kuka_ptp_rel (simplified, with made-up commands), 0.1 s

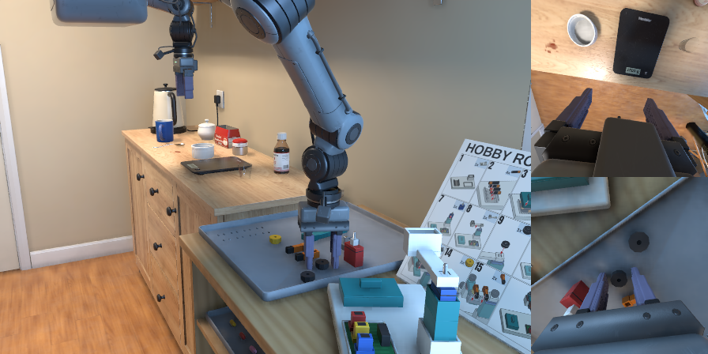R joints 46 60 -94 86 -44 -18 41, 349 -403 19, 0 0 -100, -93 36 0, 42. L joints 5 91 -21 118 -75 -6 117, 319 473 283, 0 0 -100, 0 -100 0, 94. Torso joints 741. Base. Camera -132 -1178 441, 40 88 -26, 91 -42 0

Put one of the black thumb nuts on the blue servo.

R: PTP_REL {A1 0.00, A2 -0.02, A3 0.01, A4 -0.05, A5 0.00, A6 0.03, A7 -0.03}
R: GRIP(1.9)
